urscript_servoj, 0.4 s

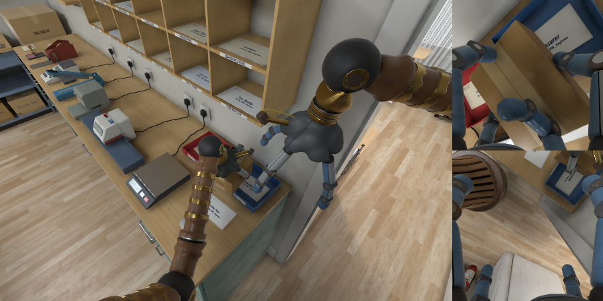R joints 55 90 -71 137 100 -96 140, 477 -163 457, 6 11 -99, 56 -83 -5, 195, tips 0 -110 179, 109 0 179, 0 109 179, -109 0 179. L joints -38 20 23 102 1 -93 68, 729 -19 148, 41 -27 -87, -58 -81 -3, 124, tips 0 62 179, 72 0 179, -1 -81 184, 26 0 113. Torso joints 511. Camera 118 -2 896, 69 1 -72, 2 -100 0
servoj([0.9568, 1.5645, -1.2467, 2.3961, 1.7513, -1.6826, 2.4380]) # right
rq_move(0) # right
set_thumb([0.000, -0.110, 0.179]) # right
set_index([0.109, 0.000, 0.179]) # right
set_middle([0.000, 0.109, 0.179]) # right
set_ring([-0.109, 0.000, 0.179]) # right
servoj([-0.6566, 0.3505, 0.4004, 1.7854, 0.0245, -1.6150, 1.1918]) # left
rq_move(93) # left
set_thumb([0.000, 0.062, 0.179]) # left
set_index([0.072, 0.000, 0.179]) # left
set_middle([-0.001, -0.081, 0.184]) # left
set_ring([0.026, 0.000, 0.113]) # left
set_torso([0.511])

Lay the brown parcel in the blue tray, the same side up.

servoj([0.9562, 1.5645, -1.2464, 2.3967, 1.7517, -1.6822, 2.4393]) # right
servoj([-0.6797, 0.4174, 0.3522, 1.6546, 0.0338, -1.5619, 1.1468]) # left
rq_move(112) # left
set_thumb([0.000, 0.045, 0.175]) # left
set_middle([0.000, -0.057, 0.184]) # left
set_ring([0.025, 0.000, 0.114]) # left
